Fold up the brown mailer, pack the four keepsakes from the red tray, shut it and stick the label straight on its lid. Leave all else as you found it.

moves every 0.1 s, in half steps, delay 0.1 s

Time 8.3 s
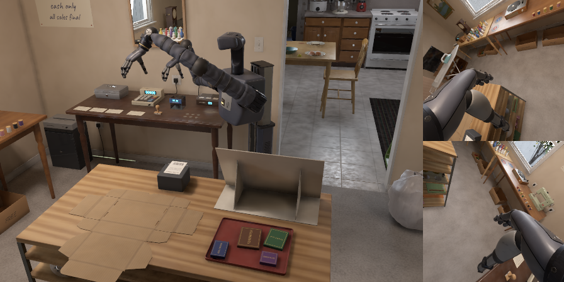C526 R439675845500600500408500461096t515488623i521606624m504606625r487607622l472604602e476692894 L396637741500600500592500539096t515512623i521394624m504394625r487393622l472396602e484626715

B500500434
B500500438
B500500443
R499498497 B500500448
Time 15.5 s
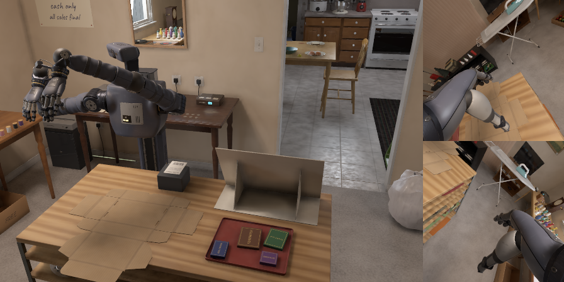C526 R280675695500600500478500402096t515488623i521606624m504606625r487607622l472604602e262692758 L341637601500600500522500598096t515512623i521394624m504394625r487393622l472396602e411626657

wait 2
B500500500
L500500500
L496504499501502503500
L487510498503504507500
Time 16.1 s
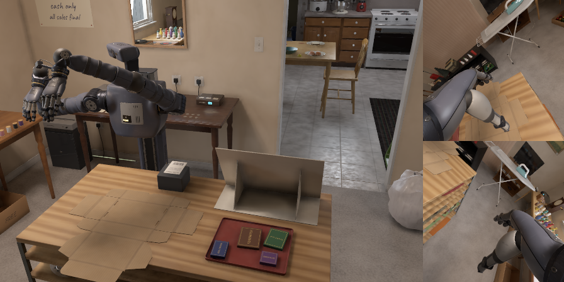C526 R280675695500600500479500402096t515488623i521606624m504606625r487607622l472604602e262692758 L341637601500600500521500598096t515512623i521394624m504394625r487393622l472396602e411626657

L479516498505506511500
L472520498506510513500
L465522498508512517500
L457526500510512521500e503514488
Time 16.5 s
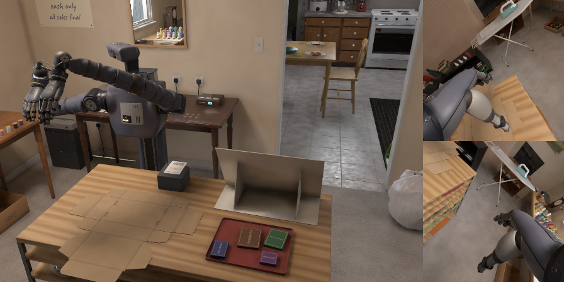C526 R280675695500600500479500402096t515488623i521606624m504606625r487607622l472604602e262692758 L337641601493600503526499597096t515512623i521394624m504394625r487393622l472396602e412628655

L450528503511512527500e506516484
L446528505515514532500e509524479
L443528506517514536500e508530477
L441526509519512539500e511530473
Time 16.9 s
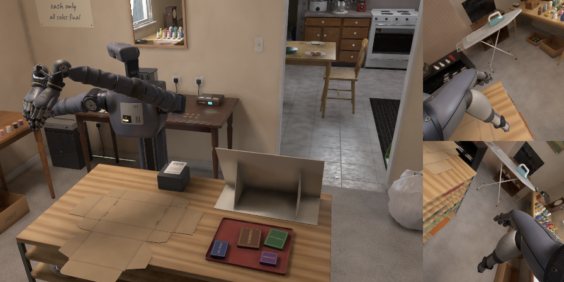C526 R280675695500600500479500402096t515488623i521606624m504606625r487607622l472604602e262692758 L325646602476596513536496593096t515512623i521394624m504394625r487393622l472396602e412632652

L439524512522512543500e512534472
L438516514526510548500e512538472
L439510512531508552500e511544473
L443500513533504555500e512544472
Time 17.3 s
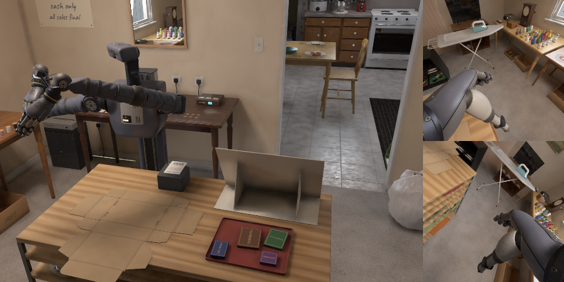C526 R280675695500600500479500402096t515488623i521606624m504606625r487607622l472604602e262692758 L311651605450581531546494589096t515512623i521394624m504394625r487393622l472396602e414639647

L450492507536500558500e515548474
L458482501539496560500e514550476
L468474493544492563500e514552476
L478468483547488563500e513552480
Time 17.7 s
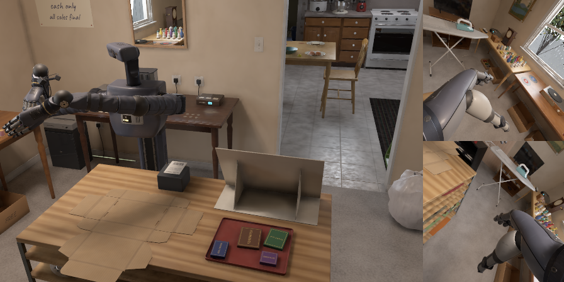C526 R280675695500600500479500402096t515488623i521606624m504606625r487607622l472604602e262692758 L299648607424544548550491586096t515512623i521394624m504394625r487393622l472396602e416649642

L492462468550482562500e512550482
L506462456554478563500e513548484
L518468445558474560500e512546486
L531478432560470557500e511544488
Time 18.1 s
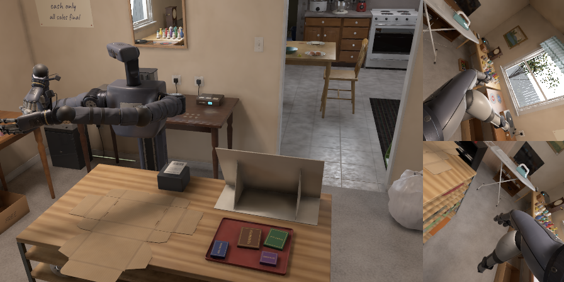C526 R280675695500600500479500402096t515488623i521606624m504606625r487607622l472604602e262692758 L296638601411487544546481587096t515512623i521394624m504394625r487393622l472396602e419659638

L542492422563466557500e513544492
L551512416565464553500e507542493
L562534411570460547500e513538494
L573560409573458542500e512538493
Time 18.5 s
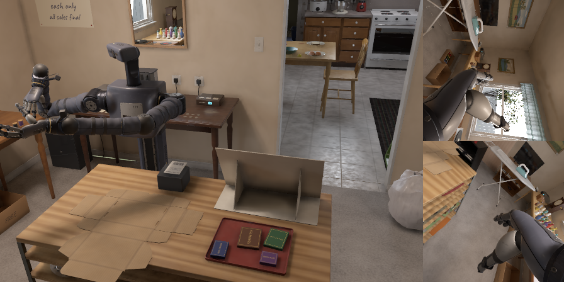C526 R280675695500600500479500402096t515488623i521606624m504606625r487607622l472604602e262692758 L305634584420440505537457582096t515512623i521394624m504394625r487393622l472396602e421668636

L583588408579454536500e511538495
L596616410584450532500e517538497
L612640416588448530500e523528494
L624650426589448528500e533520493
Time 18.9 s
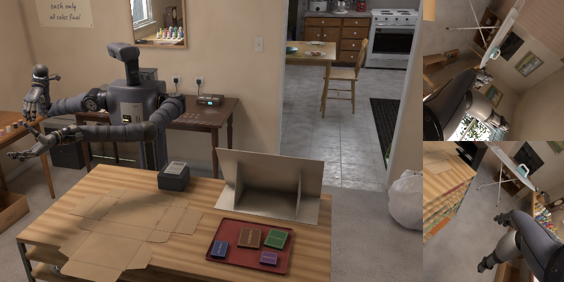C526 R280675695500600500479500402096t515488623i521606624m504606625r487607622l472604602e262692758 L323652562447436444529424559096t515512623i521394624m504394625r487393622l472396602e425677635

L633646442588450527500e537516491
L635634456583452527500e544506491
L635618467578452528500e544498491
L631600479574452530500e546492492
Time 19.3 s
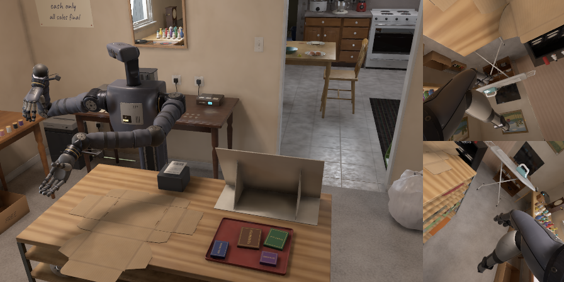C526 R280675695500600500479500402096t515488623i521606624m504606625r487607622l472604602e262692758 L352686547485481403533406513096t515512623i521394624m504394625r487393622l472396602e433680633

L625584489569452534500e548488493
L617568501563454535500e548490493
L607556509559456534500e547492495
L597546517557458533500e547486498
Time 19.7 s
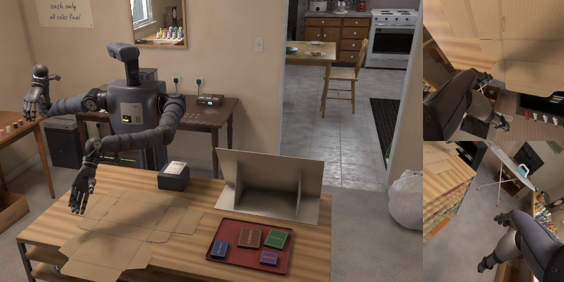C526 R280675695500600500478500402096t515488623i521606624m504606625r487607622l472604602e262692758 L380706545518531407555418483096t515512623i521394624m504394625r487393622l472396602e444679631

L585532523553458533500e546486499
L573520527550460533500e542490502
L564512531545464533500e542492502
L557504531542466531500e541492503
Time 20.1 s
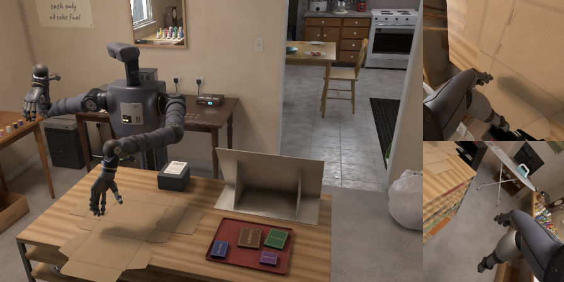C526 R280675695500600500478500402096t515488623i521606624m504606625r487607622l472604602e262692758 L399716550529570435579444475096t515512623i521394624m504394625r487393622l472396602e454677631

L548498529540470529500e537488503
L540490527537474527500e533490505
L535484526534476525500e532494507
L531482523531478526500e527492503
